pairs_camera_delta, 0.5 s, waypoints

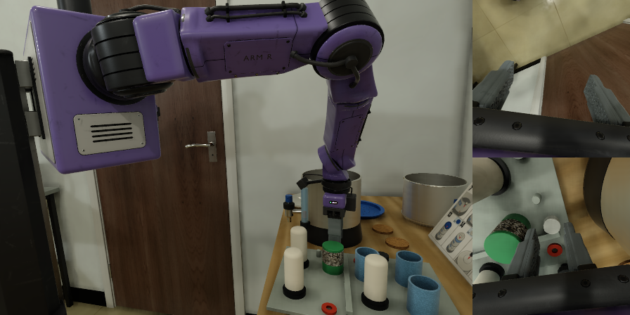R 255 203 691, 6 98 17, 45 -18 88, 34. L -339 -80 1057, 5 98 17, -63 -10 77, 94. Base. Camera 398, -6 -98 -17

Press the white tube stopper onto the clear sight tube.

R: position x=+3 y=+41 z=+7 rotation rx=-0.1 ry=+0.0 rz=+0.1 | L: position x=+0 y=+0 z=+0 | base forward=+0 left=+0 turn_left=+0.0
